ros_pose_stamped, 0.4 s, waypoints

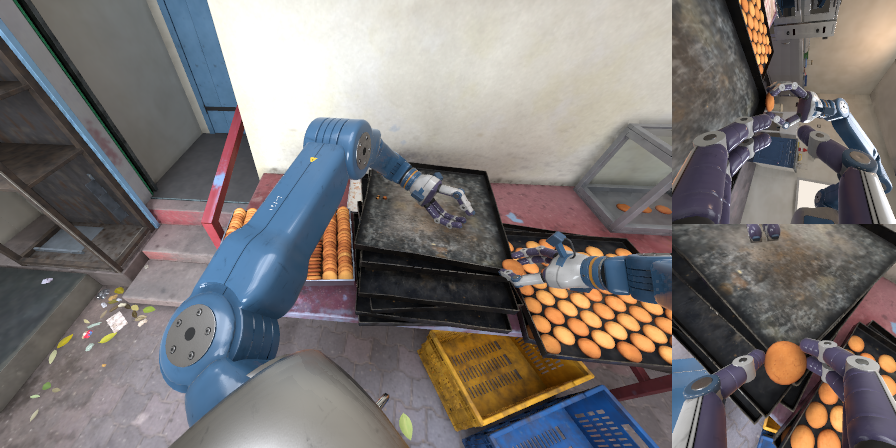R 669 55 950, 15 65 -75, 99 -8 13, 40, tips 0 -29 145, 12 25 146, -12 31 147. L 658 206 1010, 12 -97 -21, -3 -22 98, 28, tips 0 24 145, 12 -22 146, -12 -22 146. Camera 130 62 1467, 43 53 -73, 77 -64 -1
right_pose: {position: {x: 0.6693, y: 0.0548, z: 0.9496}, orientation: {x: -0.671, y: -0.651, z: -0.298, w: 0.194}}
right_gripper: {position: 0.0402}
right_thumb: {thumb_x: 0.0000, thumb_y: -0.0291, thumb_z: 0.1451}
right_index: {index_x: 0.0115, index_y: 0.0252, index_z: 0.1459}
right_middle: {middle_x: -0.0115, middle_y: 0.0312, middle_z: 0.1467}
left_pose: {position: {x: 0.6580, y: 0.2065, z: 1.0105}, orientation: {x: 0.777, y: 0.026, z: 0.058, w: 0.626}}
left_gripper: {position: 0.0283}
left_thumb: {thumb_x: 0.0000, thumb_y: 0.0236, thumb_z: 0.1454}
left_index: {index_x: 0.0115, index_y: -0.0218, index_z: 0.1462}
left_middle: {middle_x: -0.0115, middle_y: -0.0219, middle_z: 0.1462}

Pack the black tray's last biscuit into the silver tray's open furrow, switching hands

right_pose: {position: {x: 0.6692, y: 0.0623, z: 0.9700}, orientation: {x: -0.663, y: -0.648, z: -0.313, w: 0.207}}
right_gripper: {position: 0.0256}
right_thumb: {thumb_x: 0.0000, thumb_y: -0.0242, thumb_z: 0.1442}
right_index: {index_x: 0.0115, index_y: 0.0248, index_z: 0.1461}
right_middle: {middle_x: -0.0115, middle_y: 0.0246, middle_z: 0.1457}
left_pose: {position: {x: 0.6596, y: 0.1850, z: 1.0051}, orientation: {x: 0.777, y: 0.026, z: 0.058, w: 0.626}}
left_gripper: {position: 0.0286}
left_thumb: {thumb_x: 0.0000, thumb_y: 0.0231, thumb_z: 0.1453}
left_index: {index_x: 0.0115, index_y: -0.0222, index_z: 0.1463}
left_middle: {middle_x: -0.0115, middle_y: -0.0223, middle_z: 0.1463}
